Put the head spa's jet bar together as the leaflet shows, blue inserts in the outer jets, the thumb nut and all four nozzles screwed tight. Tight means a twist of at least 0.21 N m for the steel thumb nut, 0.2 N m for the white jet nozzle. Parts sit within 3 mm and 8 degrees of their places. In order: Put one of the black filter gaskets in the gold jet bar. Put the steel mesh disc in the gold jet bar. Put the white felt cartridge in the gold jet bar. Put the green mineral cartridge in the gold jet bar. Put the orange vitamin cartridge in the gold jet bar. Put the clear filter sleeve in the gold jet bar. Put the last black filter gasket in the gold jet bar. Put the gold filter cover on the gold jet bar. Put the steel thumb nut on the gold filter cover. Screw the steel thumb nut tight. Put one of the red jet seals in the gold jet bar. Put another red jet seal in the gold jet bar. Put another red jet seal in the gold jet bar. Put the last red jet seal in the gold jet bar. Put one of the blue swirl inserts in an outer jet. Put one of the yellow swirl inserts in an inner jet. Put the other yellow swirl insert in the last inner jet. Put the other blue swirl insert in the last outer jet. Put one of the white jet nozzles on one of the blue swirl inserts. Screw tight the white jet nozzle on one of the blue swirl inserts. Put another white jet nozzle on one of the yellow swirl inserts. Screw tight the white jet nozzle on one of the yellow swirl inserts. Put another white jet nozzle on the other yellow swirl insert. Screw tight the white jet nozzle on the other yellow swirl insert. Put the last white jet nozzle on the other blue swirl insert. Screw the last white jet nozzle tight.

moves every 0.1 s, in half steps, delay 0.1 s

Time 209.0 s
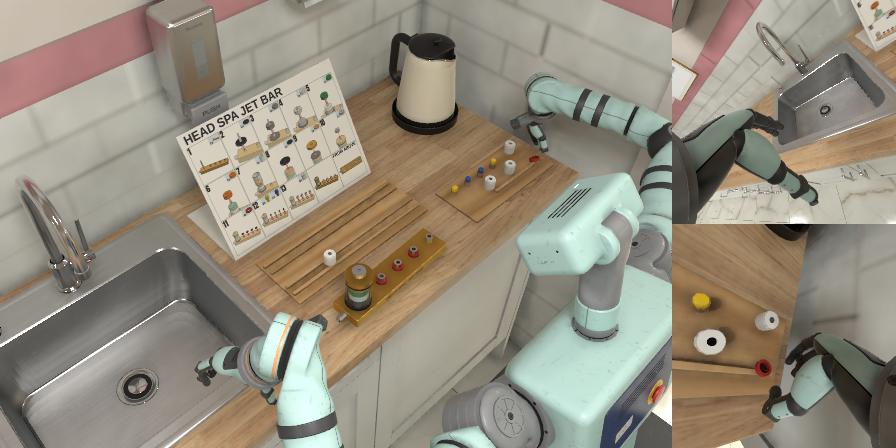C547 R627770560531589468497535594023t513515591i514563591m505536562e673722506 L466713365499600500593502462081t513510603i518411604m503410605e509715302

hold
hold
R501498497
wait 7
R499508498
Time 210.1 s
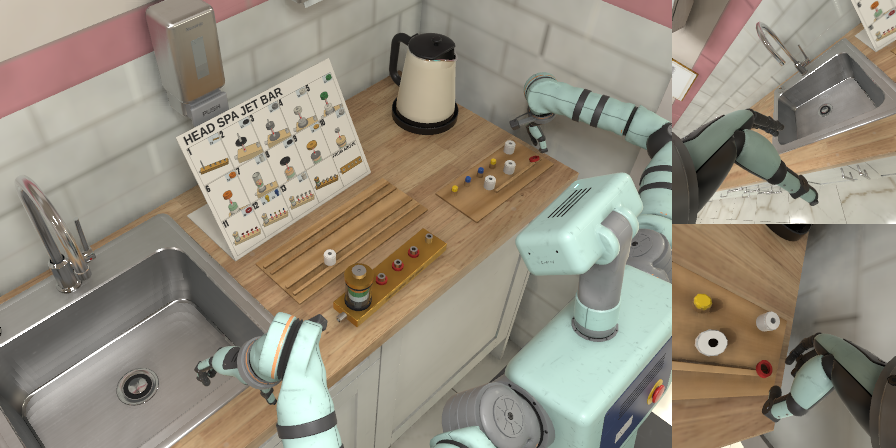C547 R627771559531589468497535594023t513515591i514563591m505536562e673722506 L466713365499600500593501462081t513510603i518411604m503410605e509715302

R498522497502500499500
R498526497
R498526497
R499524498
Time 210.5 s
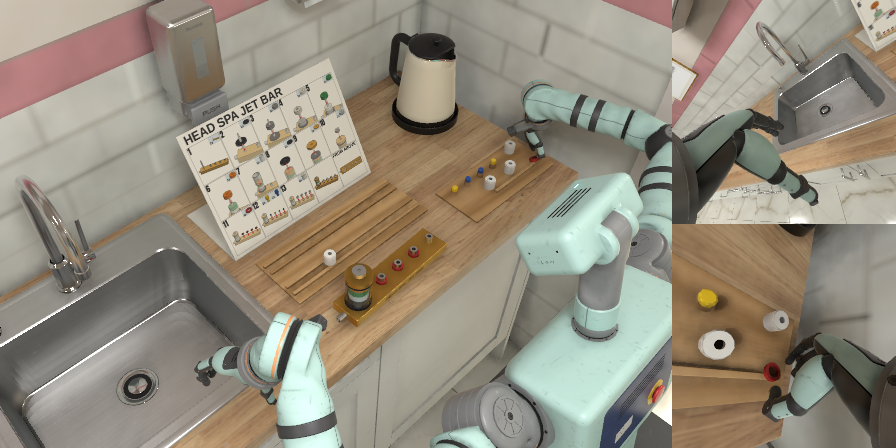C547 R626776559532589469497534594023t513515591i514563591m505536562e673723507 L466713365499600500593501462081t513510603i518411604m503410605e509715302

R501522497
R501512497
R501506497
Rt500505500i500496502
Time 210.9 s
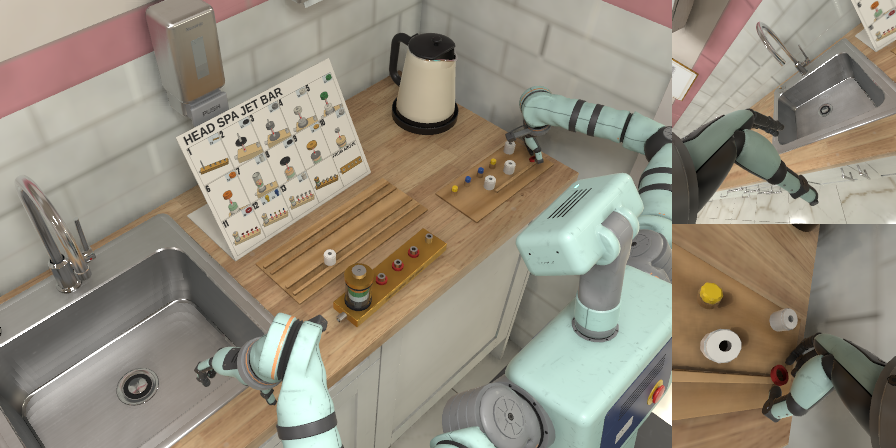C547 R626779559532590469497533594022t513515591i514563590m505536562e673724507 L466713365499600501593502462081t513510603i518411604m503410605e509715302

hold
hold
Rt500503500i500496501
Ri500496501
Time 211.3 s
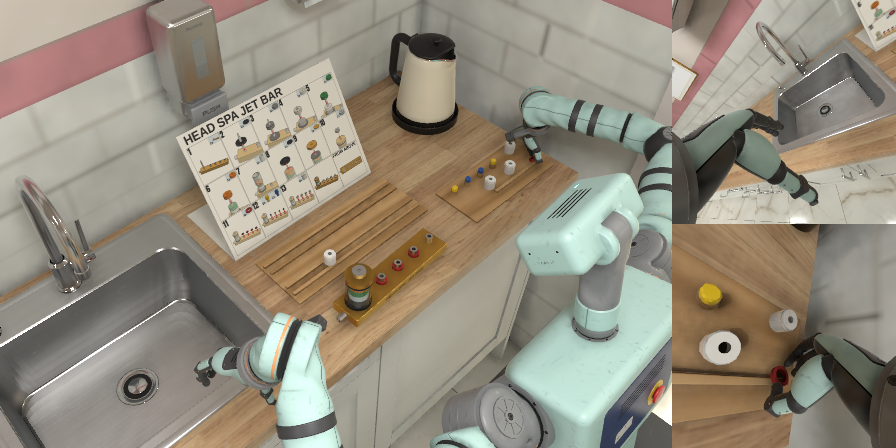C547 R626779560532590470497533594015t513520591i514558591m505536562e673724507 L466713365499600500593501462081t513510603i518411604m503410605e509715302

Rt501502500
Rt501503500i500496501
Rt501503500
Rt500499500i500500501
